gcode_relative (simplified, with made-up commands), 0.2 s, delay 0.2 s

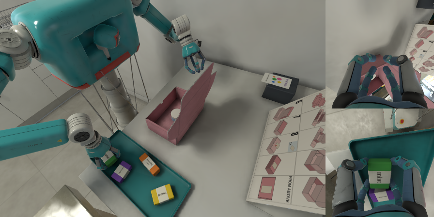R 337 -316 30, 0 0 -100, 82 58 0, 62, tips 0 -38 123, 38 0 123, 0 38 123, -38 0 123. L 444 228 135, 55 -20 -81, 65 72 26, 26, tips 0 20 123, 20 0 123, 0 -20 123, -20 0 123. Base. Camera 720 -349 605, -45 47 -76, 80 59 -11

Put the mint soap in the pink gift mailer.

T1 G91 G1 X1.2 Y3.4 Z31.0 A0.0 B0.0 C0.0 S47.4
